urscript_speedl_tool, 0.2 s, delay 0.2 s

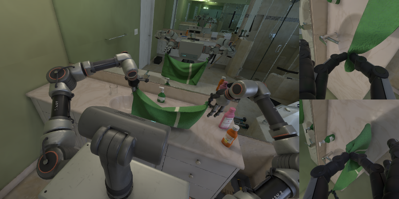R 402 453 656, -16 79 60, 8 61 -79, 0, tips 0 -8 145, 23 78 145, 0 7 147, -23 78 145. L -60 472 821, 11 81 57, -16 58 -80, 0, tips 0 9 145, 23 -84 143, 0 -9 148, -23 -78 145. Base. Camera 795, 4 57 82, 100 -7 0

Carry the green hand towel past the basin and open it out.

speedl(in_tool([0.002, -0.020, -0.038, 0.12, 0.09, 0.18]), a=5) # right
rq_move(255) # right
set_thumb([0.000, 0.000, 0.000]) # right
set_index([0.000, 0.000, 0.000]) # right
set_middle([0.000, 0.000, 0.000]) # right
set_ring([0.000, 0.000, 0.000]) # right
speedl(in_tool([-0.093, -0.053, -0.039, 0.17, -0.10, -0.03]), a=5) # left
rq_move(255) # left
set_thumb([0.000, 0.000, 0.000]) # left
set_index([0.000, 0.000, 0.000]) # left
set_middle([0.000, 0.000, 0.000]) # left
set_ring([0.000, 0.000, 0.000]) # left
set_base([0.000, 0.000, 0.00])
